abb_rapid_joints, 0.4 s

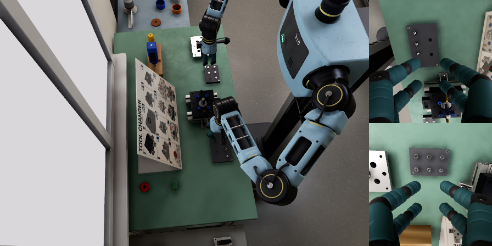R joints 59 67 -98 121 59 -65 -32, 336 -244 979, 1 2 -100, -6 100 2, 26, tips 19 -21 131, 19 21 131, -19 21 131, -19 -21 131. L joints 56 50 -88 124 -122 82 71, 333 144 1017, 0 0 -100, 100 -8 0, 26, tips 19 21 131, 19 -21 131, -19 -21 131, -19 21 131. Torso joints 917. Base. Camera 482 577 2106, -1 -41 -91, -100 8 -2
T_ROB_R: MoveAbsJ [59.5,67.1,-98.3,121.5,58.9,-65.4,-31.6], vmax, fine, tool0;
T_ROB_R: g_MoveTo 25.8;
T_ROB_R: Set_thumb [18.6,-21.1,131.0];
T_ROB_R: Set_index [18.6,20.9,131.3];
T_ROB_R: Set_middle [-18.6,21.5,131.0];
T_ROB_R: Set_ring [-18.6,-21.4,130.9];
T_ROB_L: MoveAbsJ [55.6,50.2,-88.2,123.9,-122.3,82.1,71.1], vmax, fine, tool0;
T_ROB_L: g_MoveTo 25.8;
T_ROB_L: Set_thumb [18.6,20.9,131.2];
T_ROB_L: Set_index [18.6,-21.1,131.0];
T_ROB_L: Set_middle [-18.6,-20.9,130.7];
T_ROB_L: Set_ring [-18.6,21.3,130.9];
Set_torso [917.0];
Set_base [0.0,0.0,0.0];

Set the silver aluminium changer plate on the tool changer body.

T_ROB_R: MoveAbsJ [58.5,79.6,-97.4,116.7,64.8,-58.6,-47.1], vmax, fine, tool0;
T_ROB_R: g_MoveTo 26.0;
T_ROB_R: Set_thumb [18.6,-20.7,131.2];
T_ROB_R: Set_index [18.6,21.1,131.3];
T_ROB_R: Set_middle [-18.6,21.3,131.0];
T_ROB_R: Set_ring [-18.6,-21.2,131.2];
T_ROB_L: MoveAbsJ [55.6,50.2,-88.3,123.9,-122.3,82.1,71.1], vmax, fine, tool0;
T_ROB_L: g_MoveTo 26.3;
T_ROB_L: Set_thumb [18.6,21.1,130.5];
T_ROB_L: Set_index [18.6,-21.2,130.9];
T_ROB_L: Set_middle [-18.6,-21.0,130.6];
T_ROB_L: Set_ring [-18.6,21.2,130.7];
Set_base [0.0,-0.1,0.0];
